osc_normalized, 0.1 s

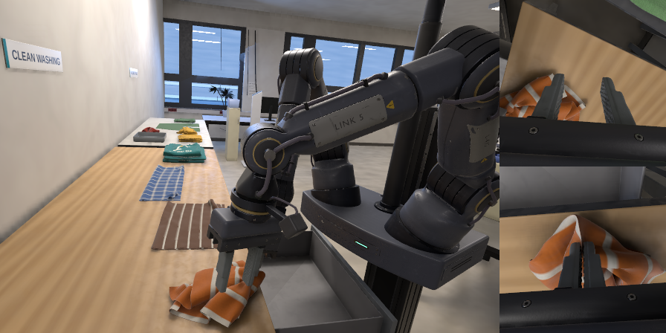R 431 -65 857, 17 -6 -98, 34 94 0, 3. L 595 114 1013, 13 -5 -99, 99 1 13, 40. Base. Camera 797 446 1318, -52 -81 -28, -85 52 7

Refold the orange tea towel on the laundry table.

[-0.001, -0.001, -0.003, 0.000, 0.000, 0.000, 0.53, 0.000, 0.000, 0.000, 0.000, 0.000, 0.000, 0.27, 0.000, 0.000, 0.000]
